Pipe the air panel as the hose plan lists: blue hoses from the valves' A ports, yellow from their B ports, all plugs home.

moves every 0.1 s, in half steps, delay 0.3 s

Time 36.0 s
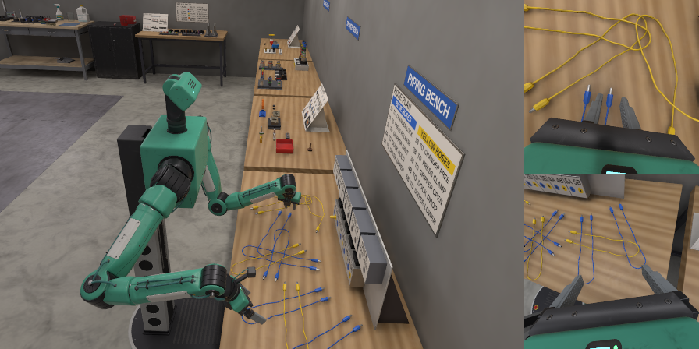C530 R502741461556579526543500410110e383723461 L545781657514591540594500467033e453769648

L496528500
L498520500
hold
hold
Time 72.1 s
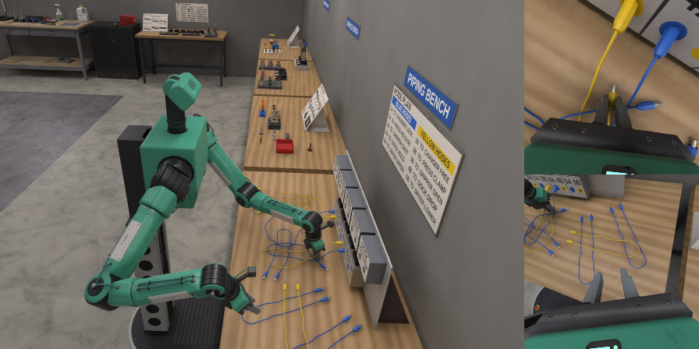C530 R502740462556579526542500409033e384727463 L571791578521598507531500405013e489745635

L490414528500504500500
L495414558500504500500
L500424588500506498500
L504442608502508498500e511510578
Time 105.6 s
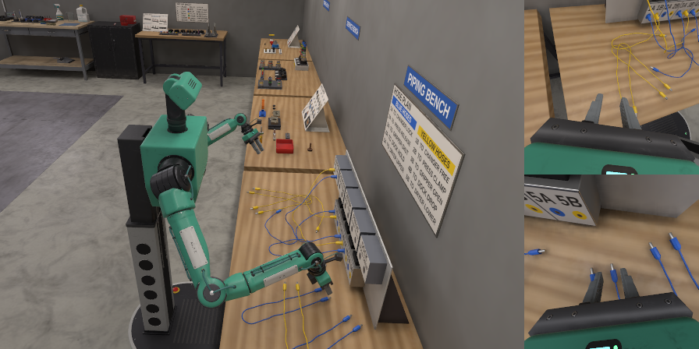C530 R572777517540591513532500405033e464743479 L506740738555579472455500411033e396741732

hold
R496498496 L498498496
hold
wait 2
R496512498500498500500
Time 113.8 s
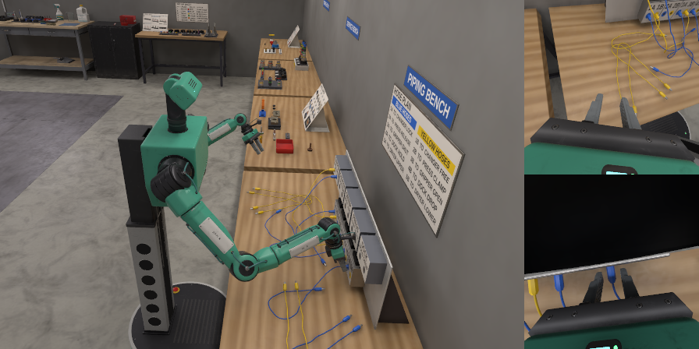C530 R594777550541591499498500400033e489745511 L506740738555579472455500410033e396741732

R432464495500480500500
R436470489500462500500
R446478483500450500500
R454486483500446500500
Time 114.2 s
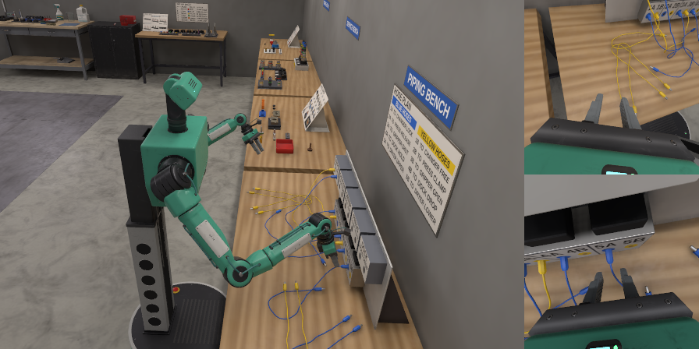C530 R581770549542591503507500400033e482747504 L506740738555579472455500411033e396741732

R456492483500444500500
R456496483502446502500
R456496483502446502500
R458498483500446500500
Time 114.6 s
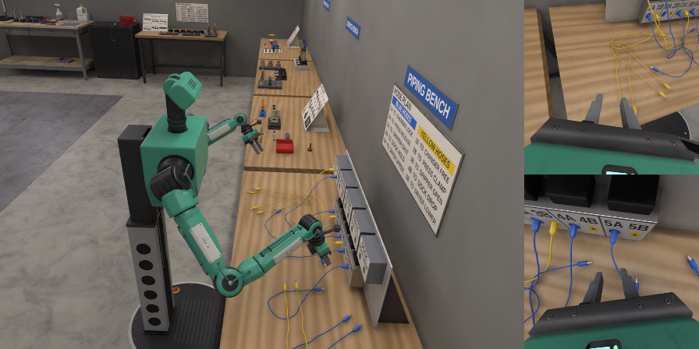C530 R572767546539591516541499409033e475746491 L506740737555579472455500410033e396741732

R456498483500446500500
R454498481502444500500
R456498481502444500500
R456500481500446500500
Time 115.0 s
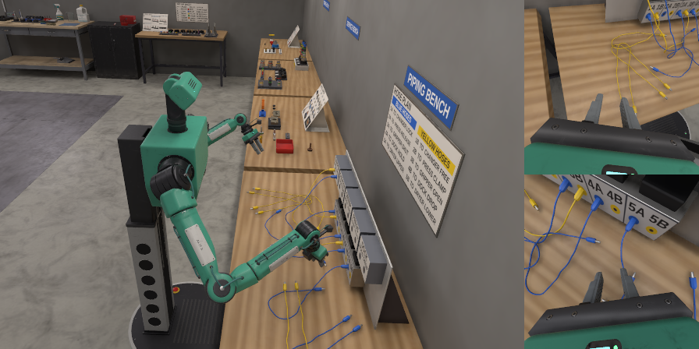C530 R562767542527591532576500436033e470742481 L506740737555579472455500411033e396741732

R456508481500448500500
R454514481500448502500
R458518481500452502500
R464520485500458500500
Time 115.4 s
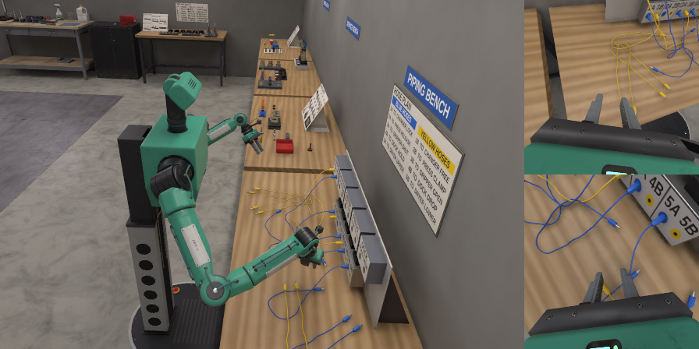C530 R554768539515591539594500465033e466737474 L506740737555579472455500410033e396741732

R470522487500466500500
R474522488500472500500
R482524490500480500500
R488524494500488500500
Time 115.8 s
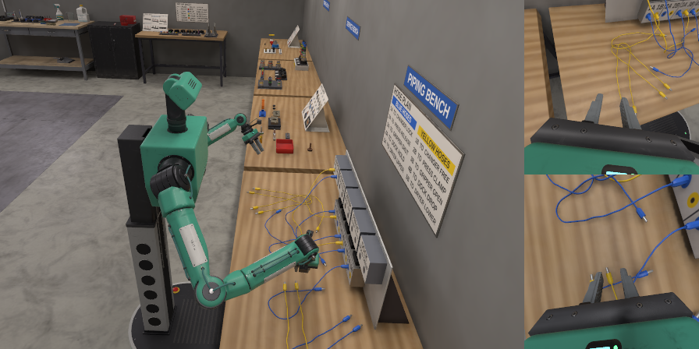C530 R547772535502591542600500496033e463735471 L506740737555579472455500410033e396741732

R494514498500494500500
hold
hold
hold
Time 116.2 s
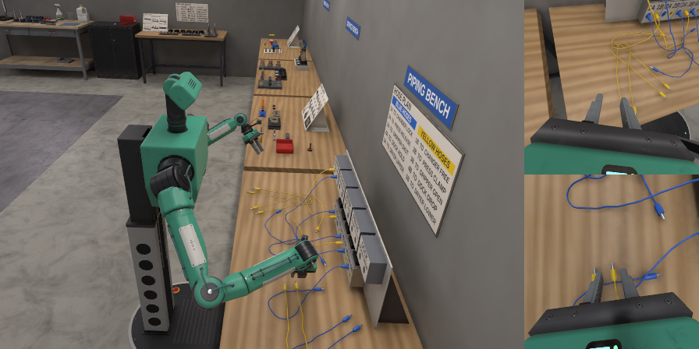C530 R544777534497591542600500507033e462736470 L506740737555579472455500410033e396741732

hold
R500512496
R500526494500502500500
R498538492500504500500
R498544492500504500500
R498544494500504500500
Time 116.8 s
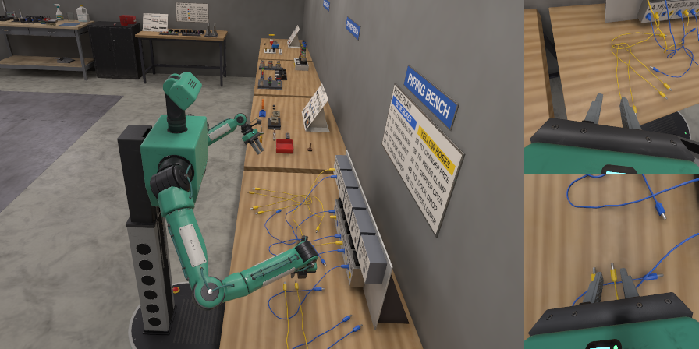C530 R544779534497591542600500507033e462736471 L506740737555579472455500410033e396741732

R498538496
R498530498
R498520498
R498510500
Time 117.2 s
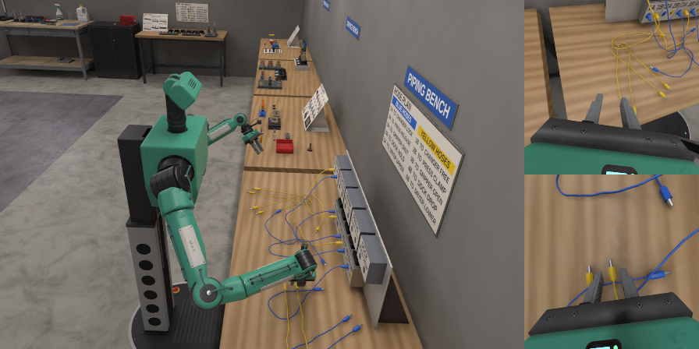C530 R544788532498591542600500504033e460739472 L506740737555579472455500410033e396741732

hold
R498502500
hold
R498502500502500500468
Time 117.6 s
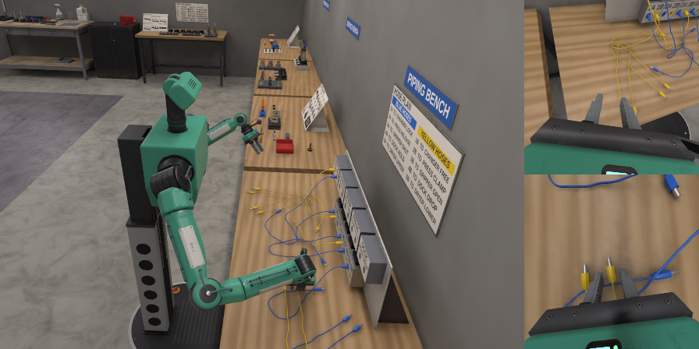C530 R544791532498591542600500504033e460739472 L506740737555579472455500410033e396741732

hold
hold
hold
R500500500
R500486496
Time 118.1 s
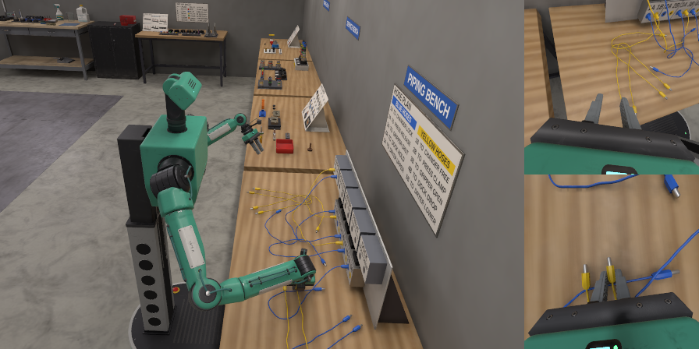C530 R544791532498590543600500504013e460740472 L506740737555579472455500410033e396741732

R500468494
R500442490500502500500
R500426488500506500500
R510422492500520500500
R520428502500536500500
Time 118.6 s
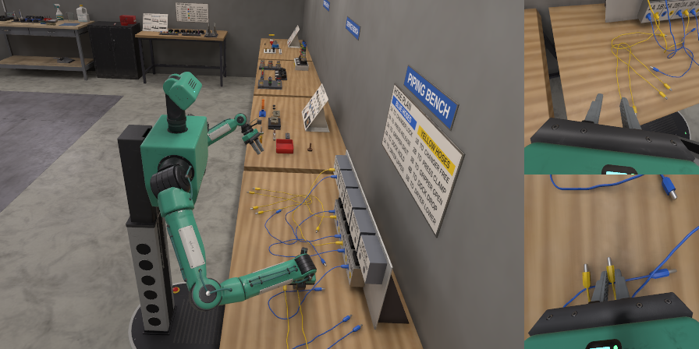C530 R545787532498590543600500504013e460737470 L506740737555579472455500410033e396741732

R526442508500548500500
R528460510500552500500
R528474512500554500500
R528486512500554500500
